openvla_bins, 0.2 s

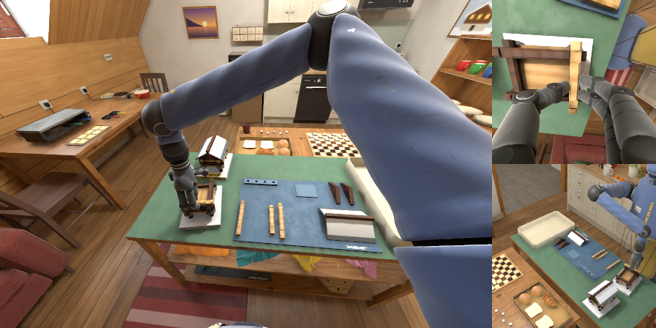R -208 148 653, 4 79 61, 6 61 -79, 13, tips 0 -18 176, 15 17 178, -15 18 178. Base. Camera 1479, -2 -76 -65

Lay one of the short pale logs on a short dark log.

128 131 131 129 129 127 0 128 128 128 128 128 128 128 128 128 128 128 128
